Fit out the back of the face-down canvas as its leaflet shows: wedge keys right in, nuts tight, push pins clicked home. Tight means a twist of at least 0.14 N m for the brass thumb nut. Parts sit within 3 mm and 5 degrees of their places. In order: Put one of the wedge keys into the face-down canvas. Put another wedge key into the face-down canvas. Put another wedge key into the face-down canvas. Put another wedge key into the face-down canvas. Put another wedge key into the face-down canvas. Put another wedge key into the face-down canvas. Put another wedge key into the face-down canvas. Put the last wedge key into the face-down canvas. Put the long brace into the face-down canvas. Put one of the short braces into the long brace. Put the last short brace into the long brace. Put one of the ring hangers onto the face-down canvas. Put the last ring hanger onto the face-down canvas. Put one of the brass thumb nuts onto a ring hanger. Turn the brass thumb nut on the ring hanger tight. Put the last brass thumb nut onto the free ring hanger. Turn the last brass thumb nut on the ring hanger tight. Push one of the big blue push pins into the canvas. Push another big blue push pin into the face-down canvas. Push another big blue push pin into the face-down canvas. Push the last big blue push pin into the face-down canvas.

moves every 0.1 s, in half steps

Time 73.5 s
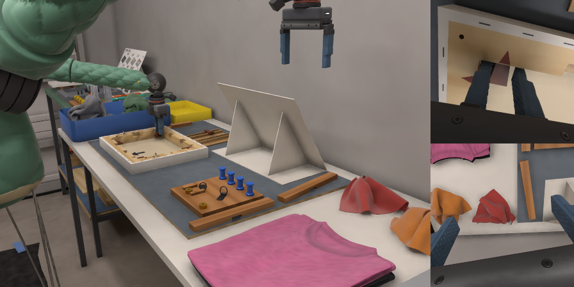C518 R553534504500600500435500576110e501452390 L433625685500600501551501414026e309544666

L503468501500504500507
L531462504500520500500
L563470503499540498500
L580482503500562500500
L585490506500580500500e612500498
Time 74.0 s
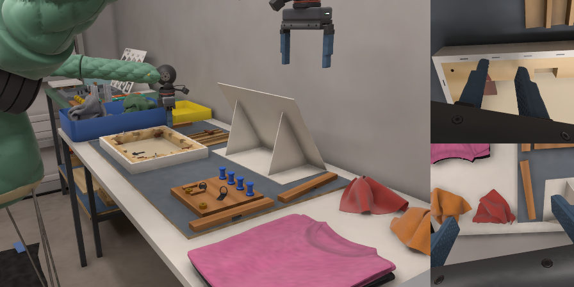C518 R553534504500600500435500576110e501452390 L447617686500600500518500402033e319543667

L596496506500588500500e621498493
L600498507499588498500
L602500506501588497500
L598502505502588499500
L587504505502580499500
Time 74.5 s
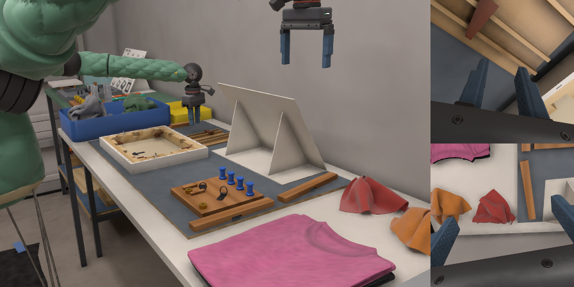C518 R553534504500600500435500576110e500452390 L474617688499600500440500420033e346542664

L574506505499570498500
L557512505499550498500
L545514501502528499500
L523510500502512499500
hold
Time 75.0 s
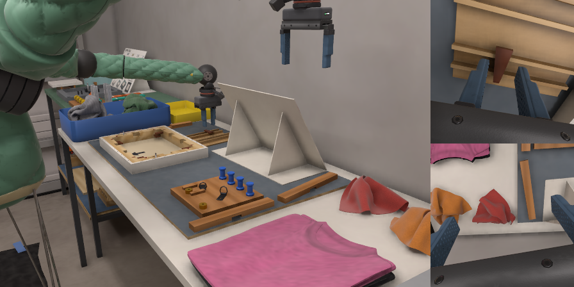C518 R553534504500600500435500576110e500452390 L486619689500600500418500443033e362544659

hold
L496500501
L498502501
L498514501
L498528501500502500500
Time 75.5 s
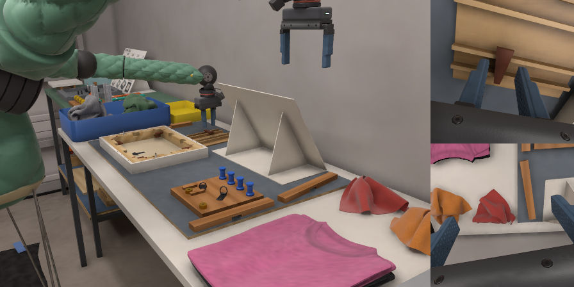C518 R553534503500600500435500576110e500452390 L486621689500600500418500443033e363544659

L496534499
L496530499
L496520499
L498512501
hold
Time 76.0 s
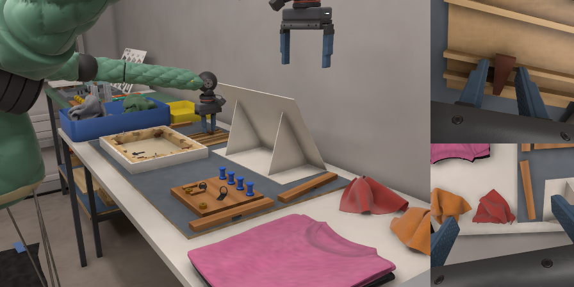C518 R553534504500600500435500576110e500452390 L486626689500600500418500443033e363547658

hold
L497500499500500500468
hold
hold
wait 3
L497492499
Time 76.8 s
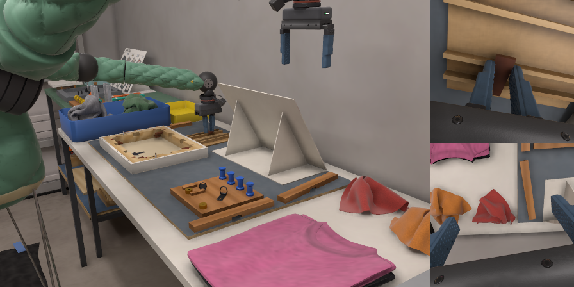C518 R553534504500600500435500576110e500452390 L486626689500600500418500443019e364547658

L493484498499498498500
L468470492499484498500
L436462487500468500500
L408462480500454500500
L392472473498444501500
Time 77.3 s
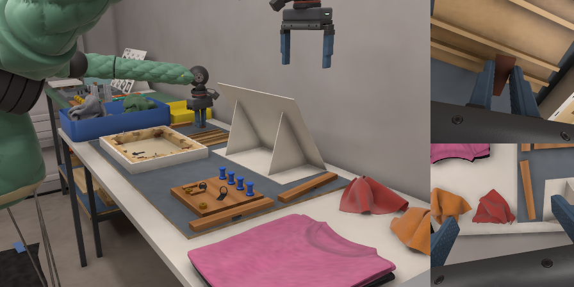C518 R553534504500600500435500576110e500452390 L475619686500600501431501428019e349544663

L383484470498440501500e407488519
L380492469498440501500e407492514
L383498470498442501500
L380504469498442501500
L383504470498442501500
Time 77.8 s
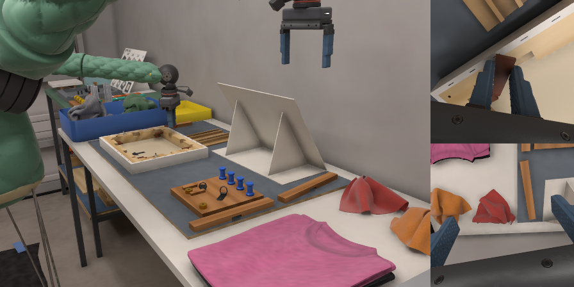C518 R552534503500600500435500576110e500452390 L448616678501600501473501404019e318541667

L381502470498442501500
L378504469498442501500
L378506469498440501500
L385506471496438501500e414488486
L392510473498440501500
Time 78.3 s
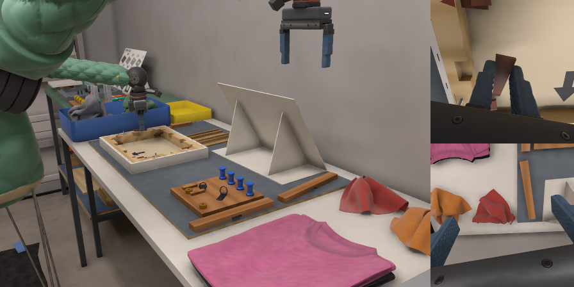C518 R552534504500600500435500576110e501452390 L414616670501600500532500405019e288539664

L415512477498458501500
L440516486498478501500
L468512494
L489506498500498500500
hold
